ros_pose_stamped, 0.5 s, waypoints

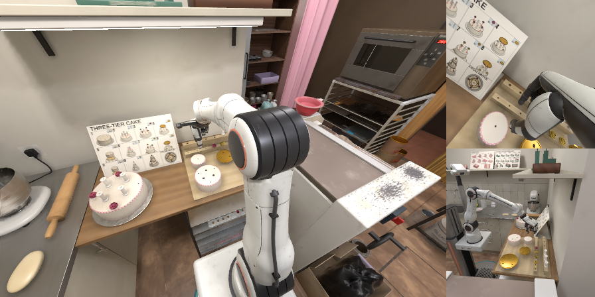R 690 30 1060, -1 1 -100, 100 3 -1, 25, tips 22 34 177, 22 99 178, 9 61 105, -14 57 94, -30 56 85. Base. Camera 20 127 1599, 70 -26 -66, -35 -94 0
pose: {position: {x: 0.6900, y: 0.0301, z: 1.0599}, orientation: {x: -0.695, y: -0.719, z: -0.001, w: 0.005}}
gripper: {position: 0.0252}
thumb: {thumb_x: 0.0215, thumb_y: 0.0338, thumb_z: 0.1769}
index: {index_x: 0.0218, index_y: 0.0993, index_z: 0.1783}
middle: {middle_x: 0.0088, middle_y: 0.0613, middle_z: 0.1049}
ring: {ring_x: -0.0143, ring_y: 0.0574, ring_z: 0.0938}
little: {little_x: -0.0304, little_y: 0.0555, little_z: 0.0847}
base: {forward: 0.0000, left: 0.0000, turn_left: 0.000}

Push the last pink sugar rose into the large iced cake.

pose: {position: {x: 0.7471, y: -0.0842, z: 1.0059}, orientation: {x: -0.706, y: -0.709, z: -0.001, w: 0.000}}
gripper: {position: 0.0248}
thumb: {thumb_x: 0.0216, thumb_y: 0.0339, thumb_z: 0.1769}
index: {index_x: 0.0216, index_y: 0.0985, index_z: 0.1782}
middle: {middle_x: 0.0086, middle_y: 0.0622, middle_z: 0.1047}
ring: {ring_x: -0.0144, ring_y: 0.0573, ring_z: 0.0938}
little: {little_x: -0.0294, little_y: 0.0554, little_z: 0.0844}
base: {forward: 0.0000, left: -0.0001, turn_left: 0.000}
